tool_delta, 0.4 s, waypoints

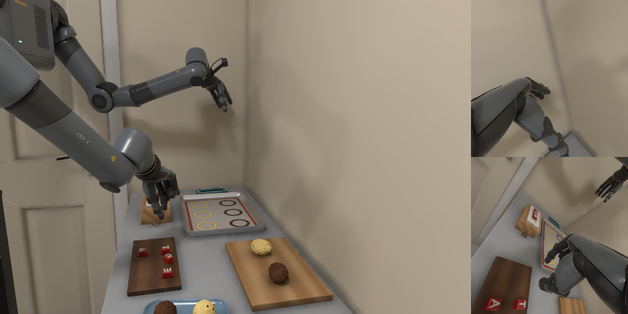R -182 306 814, 20 98 8, 14 -11 98, 18, tips 17 22 123, 26 70 125, 6 44 75, -13 40 67. L -35 65 1290, 40 91 12, -6 15 -99, 96, tips 17 13 122, 29 -106 123, 6 -107 125, -18 -107 121. Camera 418, 0 20 98, 100 -1 0

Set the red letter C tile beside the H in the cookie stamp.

R472443518506518450501t500500500i500501500m500500499r500500500 L500500501t500500500i500500500m500500500
